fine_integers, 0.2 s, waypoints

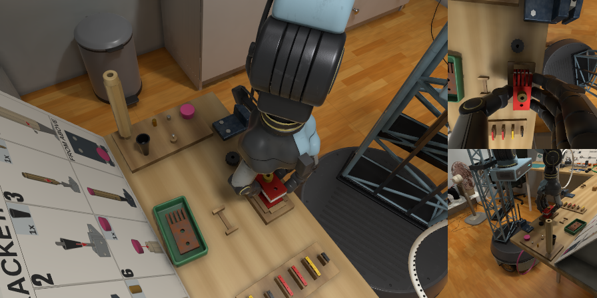R 441 -287 57, -7 3 -100, -92 37 8, 29, tips 0 -28 175, 30 24 178, 0 25 178, -30 24 177. Camera 744 -207 578, -49 -28 -83, -58 81 7
44146,-28717,5675,17347,-25685,-996,2937,0,-2801,17543,3034,2429,17782,0,2466,17776,-3034,2432,17714

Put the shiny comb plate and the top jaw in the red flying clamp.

44151,-28730,4761,17360,-25680,-977,1430,0,-1838,17312,3034,1852,17608,0,2056,17670,-3034,1775,17497
